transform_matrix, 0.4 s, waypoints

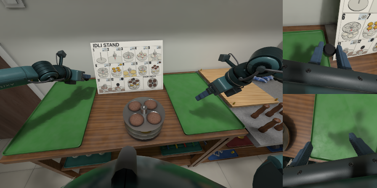R 421 -329 153, 38 14 -91, 35 -94 0, 90. L 643 247 137, 74 -27 -61, -34 -94 0, 31. Base. Camera 111 -9 479, 72 -8 -69, -11 -99 0
right matrix: 0.856 0.347 0.383 0.421 0.316 -0.938 0.143 -0.329 0.409 -0.002 -0.913 0.153; gripper: 0.090
left matrix: 0.577 -0.340 0.742 0.643 -0.209 -0.940 -0.269 0.247 0.789 0.000 -0.614 0.137; gripper: 0.031
base: 0.000 0.000 0.000

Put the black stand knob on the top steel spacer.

right matrix: 0.856 0.346 0.383 0.421 0.316 -0.938 0.143 -0.329 0.408 -0.001 -0.913 0.153
left matrix: 0.579 -0.342 0.740 0.511 -0.210 -0.940 -0.270 0.177 0.788 0.001 -0.616 0.154; gripper: 0.018
